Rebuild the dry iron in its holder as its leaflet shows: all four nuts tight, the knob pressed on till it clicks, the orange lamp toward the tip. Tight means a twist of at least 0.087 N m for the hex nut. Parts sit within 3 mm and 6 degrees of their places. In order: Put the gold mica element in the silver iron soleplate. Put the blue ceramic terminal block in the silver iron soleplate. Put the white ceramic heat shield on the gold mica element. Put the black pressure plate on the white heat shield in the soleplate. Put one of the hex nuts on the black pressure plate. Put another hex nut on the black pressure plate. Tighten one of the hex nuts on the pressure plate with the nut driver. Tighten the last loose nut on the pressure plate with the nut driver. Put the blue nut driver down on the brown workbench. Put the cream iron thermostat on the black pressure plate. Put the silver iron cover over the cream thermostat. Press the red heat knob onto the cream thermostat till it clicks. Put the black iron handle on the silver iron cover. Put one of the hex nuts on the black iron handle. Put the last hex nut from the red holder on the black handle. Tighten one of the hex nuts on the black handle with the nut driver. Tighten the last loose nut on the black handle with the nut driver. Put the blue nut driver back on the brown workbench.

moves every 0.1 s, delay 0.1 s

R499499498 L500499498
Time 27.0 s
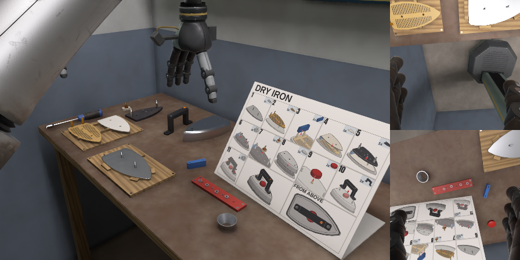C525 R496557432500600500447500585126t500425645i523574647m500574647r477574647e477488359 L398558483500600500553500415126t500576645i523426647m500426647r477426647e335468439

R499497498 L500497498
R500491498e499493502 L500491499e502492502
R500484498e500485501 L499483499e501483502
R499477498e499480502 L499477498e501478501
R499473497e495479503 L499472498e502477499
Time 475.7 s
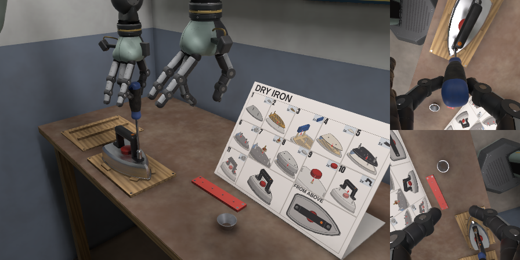C525 R502554405500600500409500458036t500472645i523602630m500526646r477602629e520454340 L457569459500600499557501582023t500521644i523418644m500481646r477413641e408445487

L498499499500552500500
L498499499500552500500e502501498
L498499498500552499500e502501498
L498498498500551499500e501502500
L497498499500552500500
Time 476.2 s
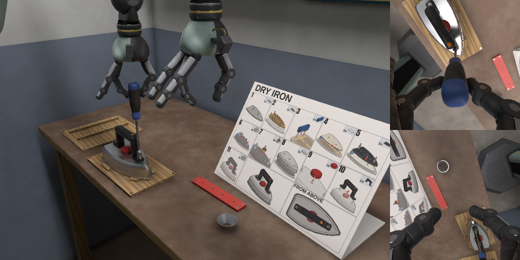C525 R502554405500600500409500458036t500472645i523602630m500526646r477602629e520454340 L456569458499600499600501499023t500521644i523418644m500481646r477413641e409445486

L497499499500551500500t500474488m500540476e501500499
L498498500500552499500e500503502
L498499500500551499500e500501500
L498499500500551500500e501500499
L497499500500552500500e501500499
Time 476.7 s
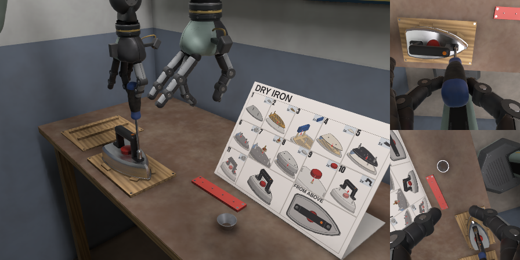C525 R502554405500600500409500458036t500472645i523602630m500526646r477602629e520454340 L456569458499600501556501417023t500521644i523418644m500481646r477413641e409444486

L497499500500552500500e499502502
L497498500500551500500
L498498500500551500500
L498499501500551500500
L498499501500547500500
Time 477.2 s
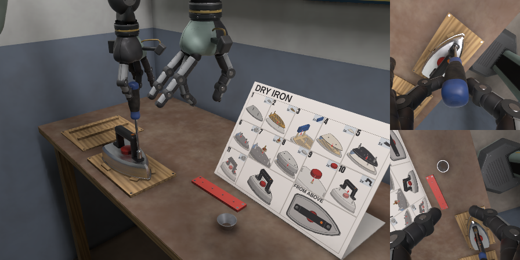C525 R502554405500600500409500458036t500472645i523602630m500526646r477602629e520454340 L456569458500600501462501408023t500521644i523418644m500481646r477413641e409442484

L498499500500529500500
L498499500500511500500
L498499500
hold
Lt500480492m500531484
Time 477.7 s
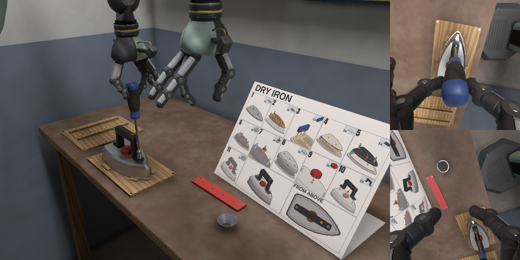C525 R502554405500600500409500458036t500472645i523602630m500526646r477602629e520454340 L455569459500600501431501427023t500521644i523418644m500481646r477413641e410439481

Lt500493498m500512496
Lt500501500m500500501r500499500
Lm500499500
hold
Lt500500499m500500499
Lt500503500m500498500r500501501
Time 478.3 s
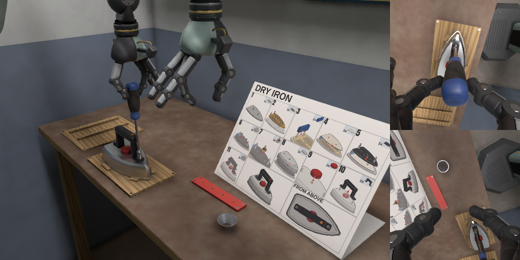C525 R502554405500600500409500458036t500472645i523602630m500526646r477602629e520454340 L455569459500600501432501427027t500523644i523418644m500478646r477413641e410439481

Lt500508500i500493496m500493500r500495497
Lt500510501i500489493m500490500r500491493
Lt500507501i500485490m500493500r500489492
Li500487490
Li500491493r500494495
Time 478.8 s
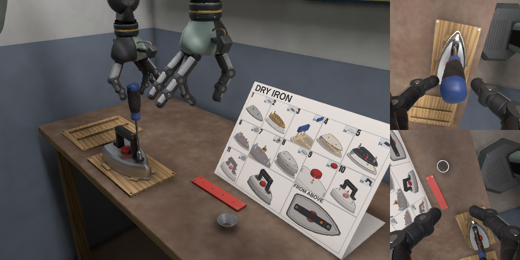C525 R502554405500600500409500458036t500472645i523602630m500526646r477602629e520454340 L455569459500600501432501427044t500531645i523408638m500470646r477407637e410439481

Li500494495r500496497
L500500500499500500500r500496497
L501500500499496500500i500498498r500493494
L500500500499477500500r500496496
L499500499499456500500r500497497
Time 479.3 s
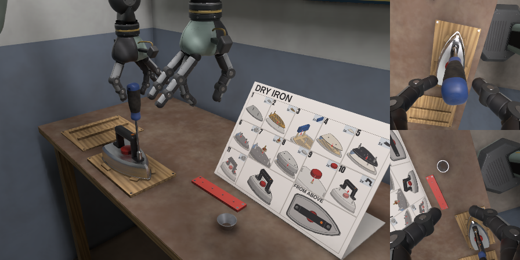C525 R502554405500600500409500458036t500472645i523602630m500526646r477602629e520454340 L456569459500600500434500425045t500532645i523398630m500469646r477400632e410440481

L498500500500447500500r500499499
L498499500500445500500
L498499500500445500500
L498499500500445500500
L499499499500445500500
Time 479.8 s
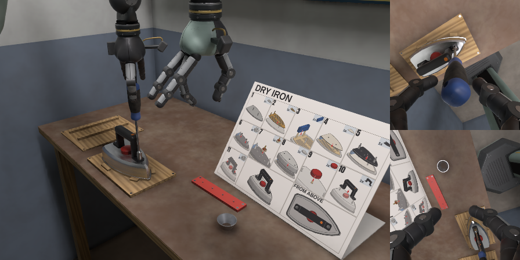C525 R502554405500600500409500458036t500472645i523602630m500526646r477602629e520454340 L456569459500600499522499402045t500532645i523398629m500469646r477397629e407448490

L499500499501445500500e498514508
L498500500501445500500
L499499500500445500500
L499499500500445500500
L498500500500445500500
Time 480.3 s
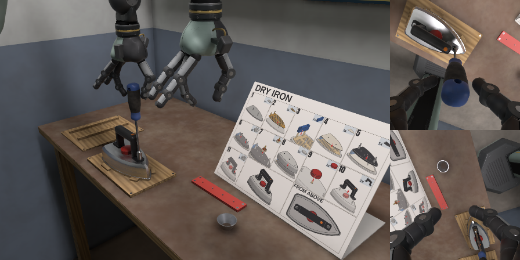C525 R502554405500600500409500458036t500472645i523602630m500526646r477602629e520454340 L456569459500600500595500470045t500532645i523398629m500469646r477397629e405456495

L498500499500445500500e498515506
L498499500500445500500
L499499500500445500500
L499500499500445500500e498513504
L498499499500445500500
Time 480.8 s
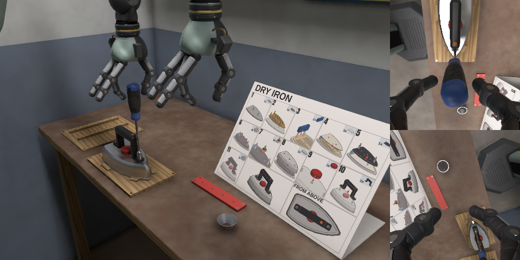C525 R502554405500600500409500458036t500472645i523602630m500526646r477602629e520453340 L456569459500600500574500568045t500532645i523398629m500469646r477397629e403465499

L498499500500445500500e501503499
L498500500501445500500
L499499499501445500500e502501499
L498500499500445500500e502498498
L499499500500445500500e501495499
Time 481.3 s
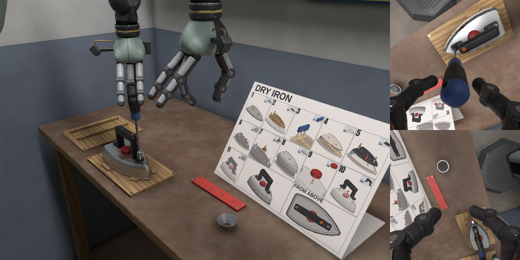C525 R502554405500600500409500458036t500472645i523602630m500526646r477602629e520454340 L456570458500600501478499598045t500532645i523398629m500469646r477397629e403468499

L498500500500446500500e502499498
L498499500500445500500e499502502
L498499500500445500500e501501499
L499499500500444499500e500503500
L499499500500444499500
